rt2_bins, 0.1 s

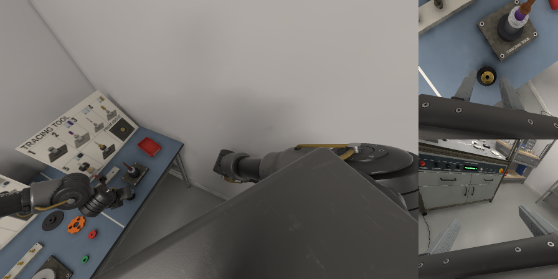R -136 -356 78, -93 4 -36, -16 84 51, 110. L 458 228 55, 37 -5 -93, -14 -99 0, 44. Camera 116 -34 733, 52 -27 -81, -46 -89 0

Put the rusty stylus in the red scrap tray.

0 128 128 128 128 128 128 0 127 128 146 128 128 128 154
